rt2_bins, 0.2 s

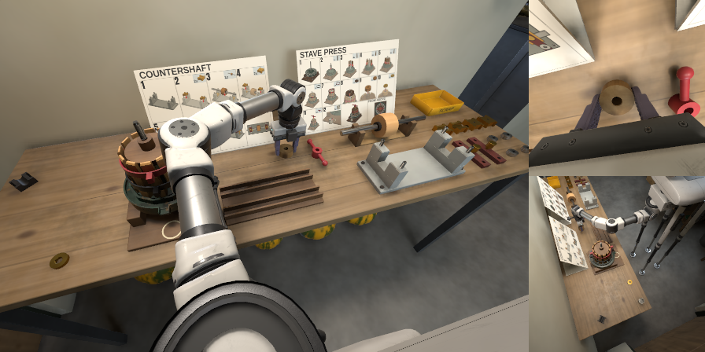R 806 -255 857, 1 0 -100, 0 -100 0, 53. Base. Camera 245 -20 1417, 63 -17 -76, -26 -96 0

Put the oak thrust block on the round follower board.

0 128 128 128 128 128 128 156 128 128 128
